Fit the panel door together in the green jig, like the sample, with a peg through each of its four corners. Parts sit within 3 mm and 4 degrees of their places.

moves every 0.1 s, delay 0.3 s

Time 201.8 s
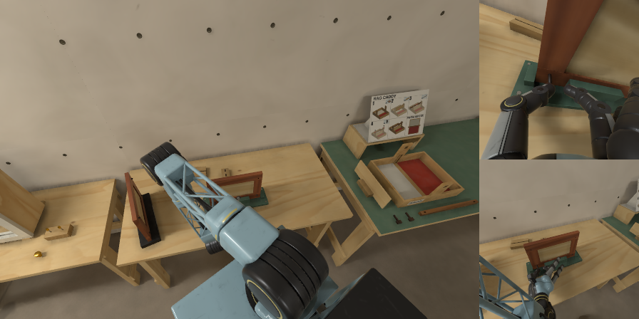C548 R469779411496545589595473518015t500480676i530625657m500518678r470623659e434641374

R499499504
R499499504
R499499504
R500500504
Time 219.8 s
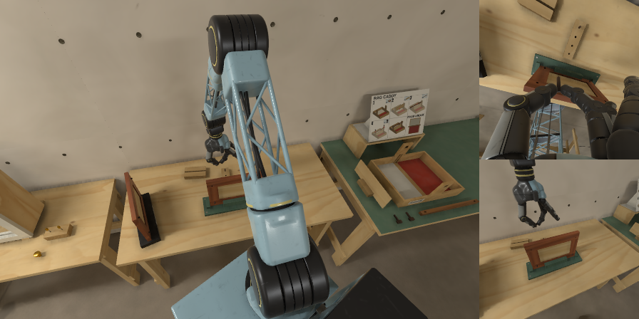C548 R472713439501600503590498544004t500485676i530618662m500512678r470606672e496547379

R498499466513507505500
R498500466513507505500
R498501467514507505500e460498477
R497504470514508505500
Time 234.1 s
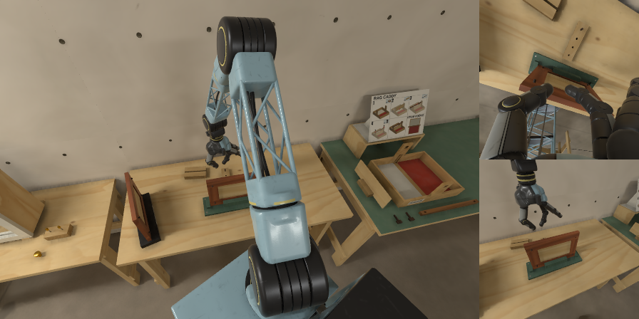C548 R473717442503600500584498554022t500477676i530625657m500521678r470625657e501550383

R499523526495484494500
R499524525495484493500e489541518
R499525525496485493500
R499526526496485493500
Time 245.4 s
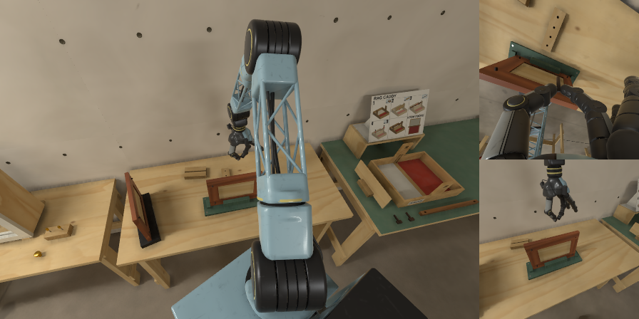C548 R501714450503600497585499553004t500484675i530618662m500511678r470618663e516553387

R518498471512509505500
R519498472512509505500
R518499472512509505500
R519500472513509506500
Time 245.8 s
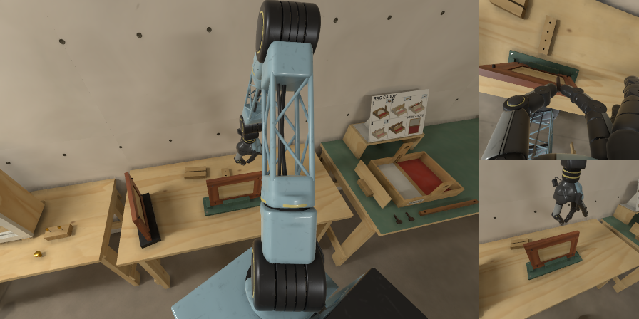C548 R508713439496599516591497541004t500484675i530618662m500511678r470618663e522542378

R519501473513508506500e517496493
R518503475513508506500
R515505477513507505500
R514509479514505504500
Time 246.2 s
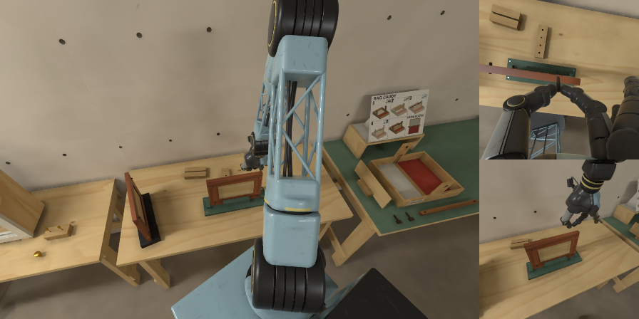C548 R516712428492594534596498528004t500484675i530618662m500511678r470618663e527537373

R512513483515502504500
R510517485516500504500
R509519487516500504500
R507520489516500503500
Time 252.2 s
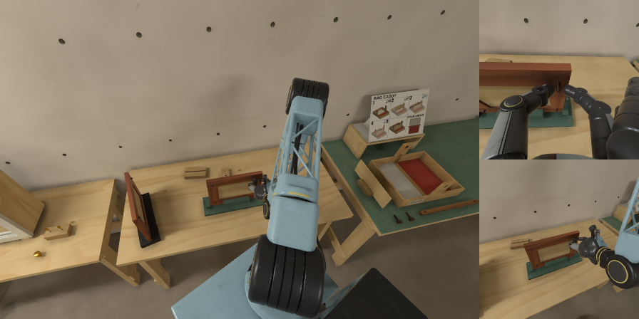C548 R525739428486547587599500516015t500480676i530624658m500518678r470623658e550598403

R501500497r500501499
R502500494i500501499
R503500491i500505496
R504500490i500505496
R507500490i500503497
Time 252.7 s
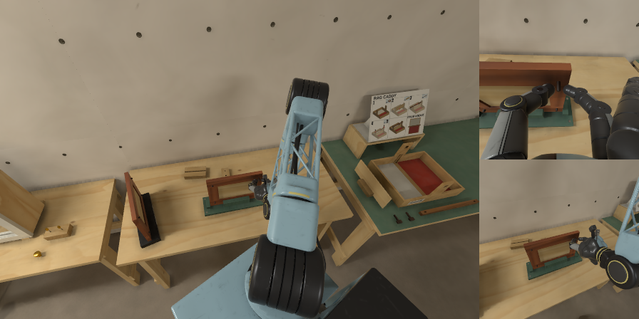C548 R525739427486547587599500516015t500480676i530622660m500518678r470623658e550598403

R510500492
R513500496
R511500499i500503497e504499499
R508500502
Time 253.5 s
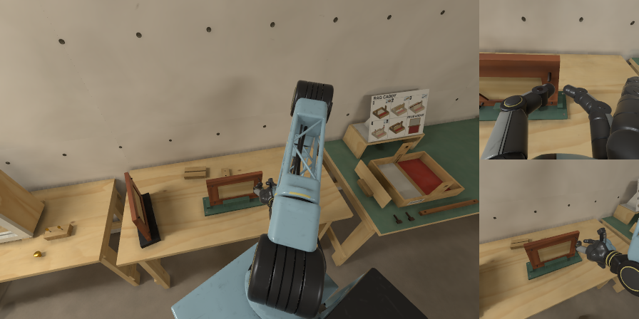C548 R531739423486547587599500516015t500480676i530622659m500518678r470623658e554599403

hold
R499500500
R498500500
R498499501
R498499502
R499500502
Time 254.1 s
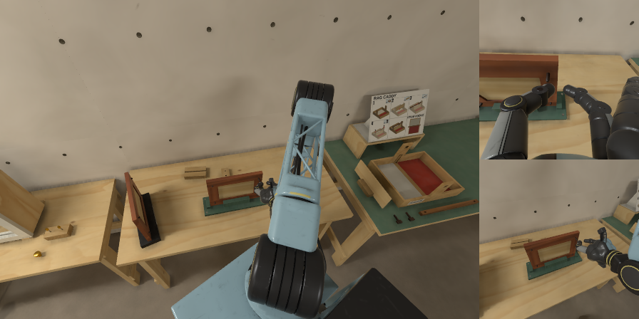C548 R532739423486547587599500516015t500480676i530622659m500518678r470623658e554599403

R499500502
R499500502
R499499502
R499499502
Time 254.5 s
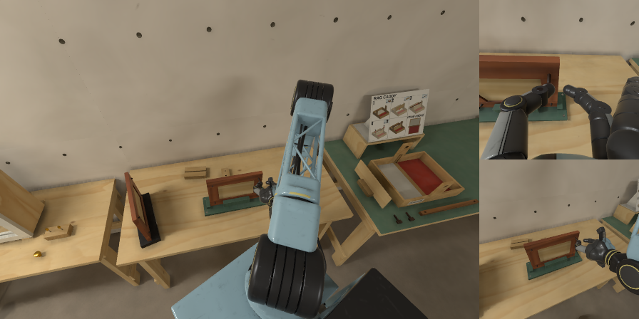C548 R531739424486547587599500516015t500480676i530622659m500518678r470623658e554599403

R500499503
R500500503
R499500503
R499500503
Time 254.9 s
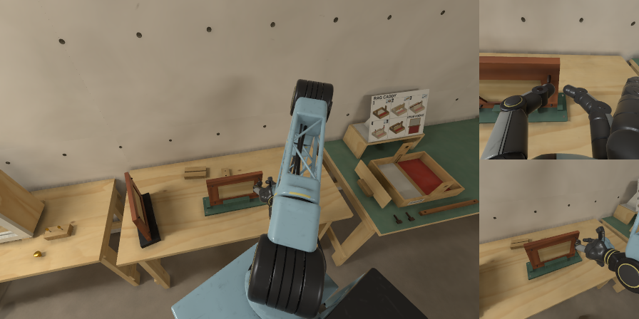C548 R531739424486547587599500516015t500480676i530622659m500518678r470623658e554599403

R499500503
R500500502
R500500502
hold
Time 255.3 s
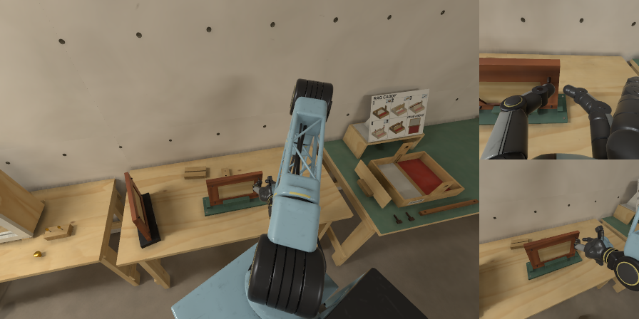C548 R530739426486547587599500516015t500480676i530622659m500518678r470623658e553598403

R499500501
hold
hold
hold
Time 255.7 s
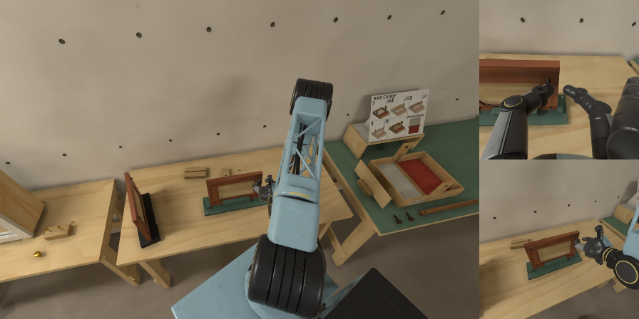C548 R530739427486547587599500516015t500480676i530622659m500518678r470623658e553598403

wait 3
R500499497
R501499494
R502499489
R503498485
R502496481
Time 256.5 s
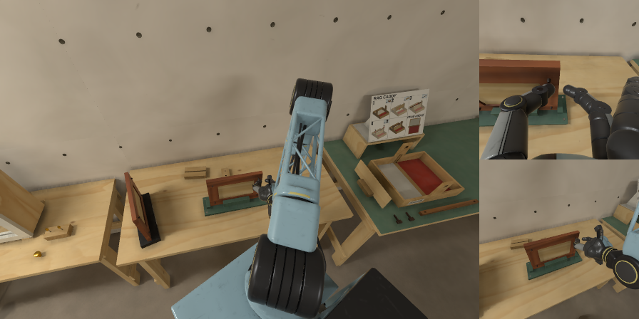C548 R530739426486547587599500516015t500480676i530622659m500518678r470623658e553598403

R500495481
R499496487
hold
hold
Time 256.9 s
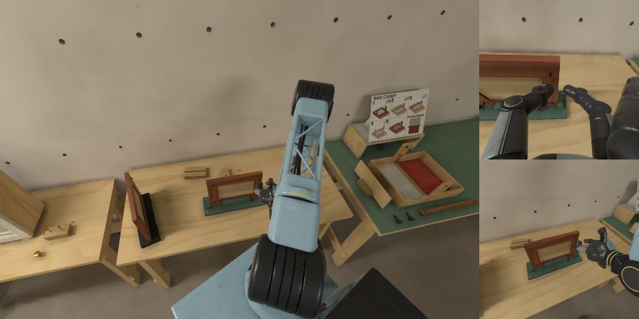C548 R531738421486547587599500516015t500480676i530622659m500518678r470623658e555599402

hold
R498500496t500496500m500504500
R497501492t500493500m500507500
R495501488500499500500t500489500m500510500
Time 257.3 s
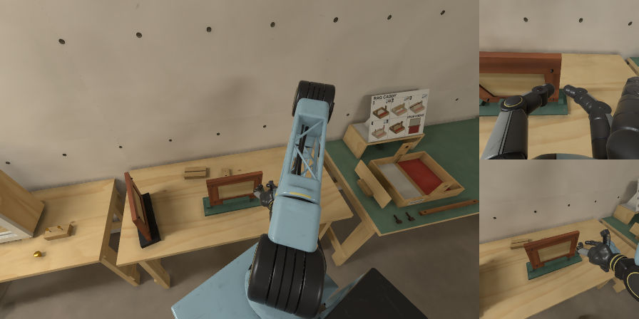C548 R531737418486547587599500516015t500480676i530622659m500518678r470623658e555599402

R494501486t500488500m500512500
R493501484499499500500t500488500m500512500
R493502484499498500500t500488500m500512500
R493503483t500487500m500512500e496512503
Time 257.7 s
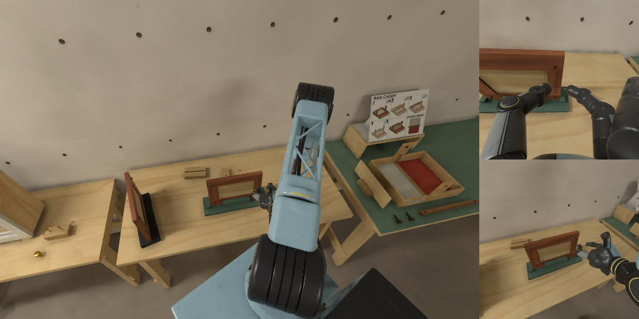C548 R529737414485547587599500516030t500473676i530622659m500525678r470623658e555601403

R493503484t500487500m500512500
R492502484500499500500t500487500m500512500
R493501484500498500500t500487500m500512500
R494502485t500487500m500512500
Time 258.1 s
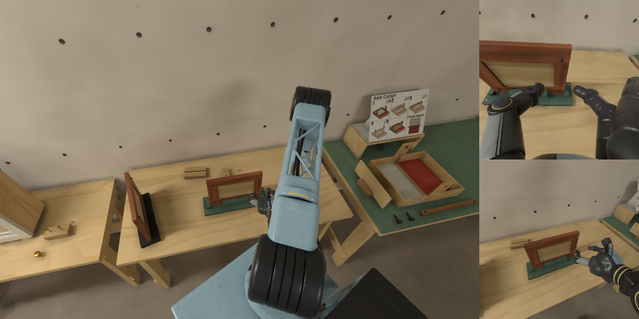C548 R526738407484548586598500518058t500459676i530622659m500539678r470623658e554605404

R496501490t500487500m500512500
R497501495t500487500m500512500
Rt500488500m500512500
Rt500487500m500512500
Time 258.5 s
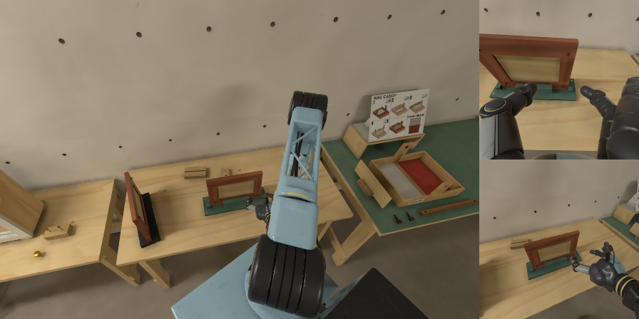C548 R524739401483548586598500520086t500445676i530622659m500554678r470623658e553610405

Rt500488500m500512500
Rt500488500m500512500
Rt500488500m500511500
Rt500490500m500511500
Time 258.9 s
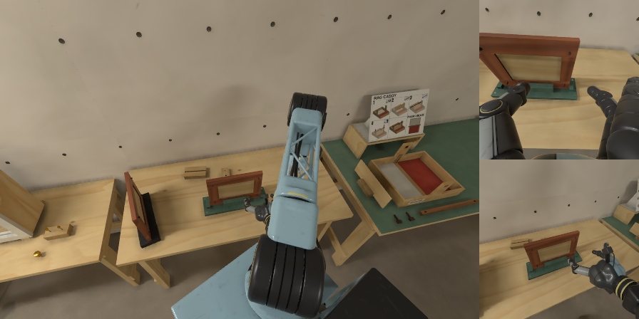C548 R523739400483548586598500520114t500431676i530622659m500568678r470623658e553611405

Rt500487500m500511500
Rm500510500
Rt500494500
Rt500496500
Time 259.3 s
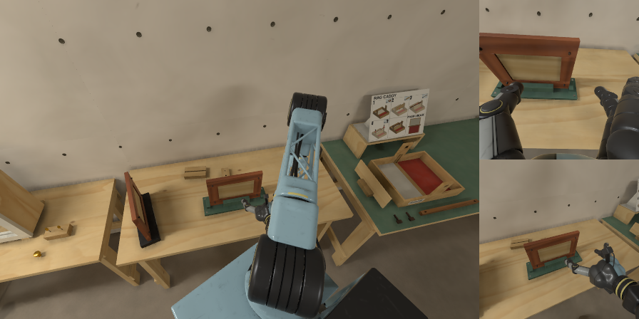C548 R523739400482548586598500520142t500418676i530622659m500583678r470623658e553611405

Rt500497499
hold
hold
hold
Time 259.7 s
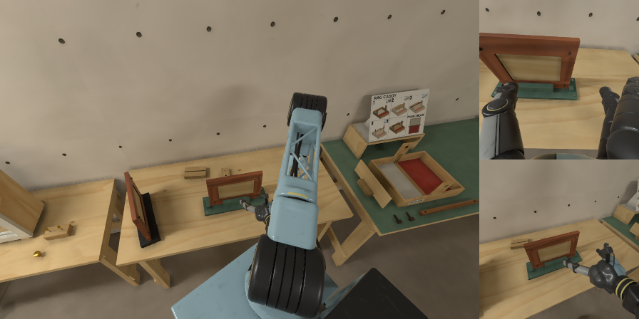C548 R523739400482548586598500520153t500409676i530622659m500591678r470623658e553611405

hold
hold
hold
hold
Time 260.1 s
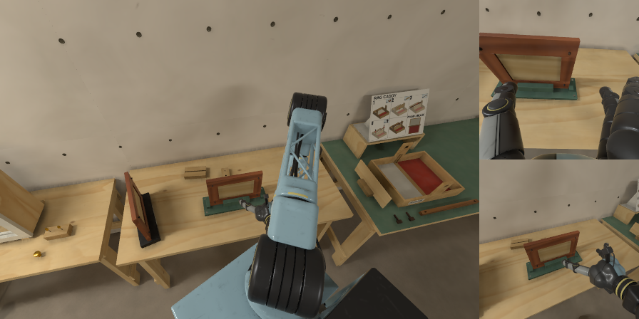C548 R523739400482548586598500520153t500407676i530622659m500591678r470623658e553611405

hold
hold
hold
hold
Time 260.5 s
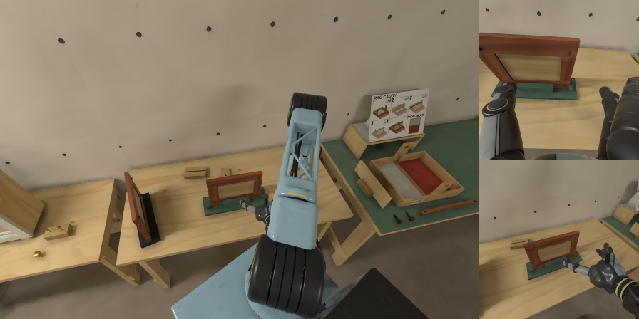C548 R523739400482548586598500520153t500407676i530622659m500591678r470623658e553611405

done
